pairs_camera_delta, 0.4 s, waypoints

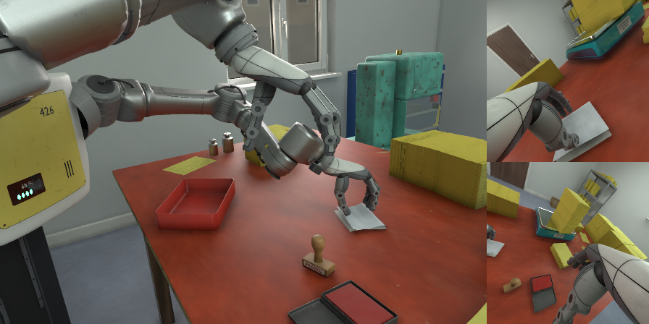R 68 -29 534, 8 94 33, 95 3 -31, 104, tips 9 -10 133, 25 112 135, 7 113 135, -11 113 131. L 292 115 890, 25 92 31, -96 27 -2, 43, tips 14 -21 134, 25 -80 135, 6 -80 136, -11 -81 132. Camera 458, -8 -94 -33

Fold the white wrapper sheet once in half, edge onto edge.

R: position x=+1 y=+1 z=+0 | L: position x=+3 y=+17 z=+6 rotation rx=-0.9 ry=-2.5 rz=+7.0 grip=-6 thumb thumb_x=+0 thumb_y=-3 thumb_z=+0 index index_x=+0 index_y=+3 index_z=+0 middle middle_x=+0 middle_y=+3 middle_z=+0 ring ring_x=+0 ring_y=+3 ring_z=+0
